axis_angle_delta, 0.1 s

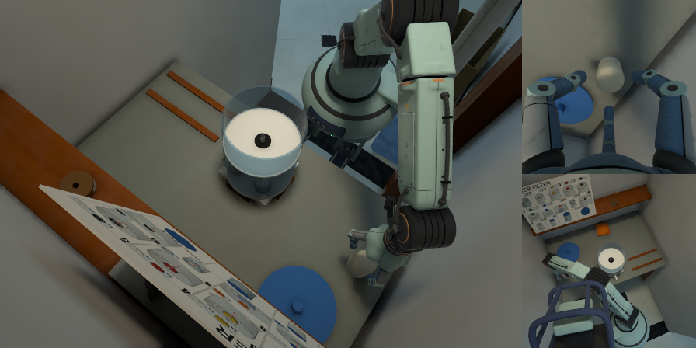R 397 319 105, 0 -1 -100, -1 100 -1, 73, tips 0 -45 147, 38 22 146, -39 22 146. Base. Camera 713 192 916, -36 -22 -91, -62 79 6

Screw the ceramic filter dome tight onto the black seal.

position: 0.0 0.2 -0.6; rotation: 0.84 -0.49 -0.24 0.4; thumb: 0.0 0.1 0.0; index: 0.0 0.0 0.1; middle: 0.0 0.0 0.0
base: 0.0 0.0 0.0
